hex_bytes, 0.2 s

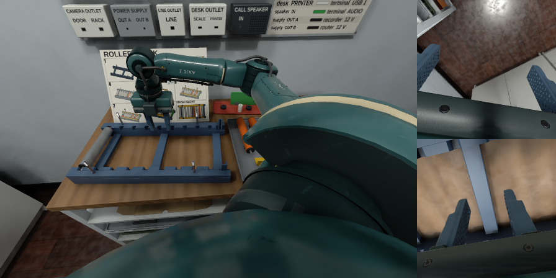R -165 347 403, -1 100 1, 100 1 3, 43. L -528 197 -78, 0 100 0, -65 0 -76, 110. Base. Head -50 45. Camera 453, 0 71 70, 100 0 0

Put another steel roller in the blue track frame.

855AC97FC7F27FD7EC9B3800800800800800800000800800800800800
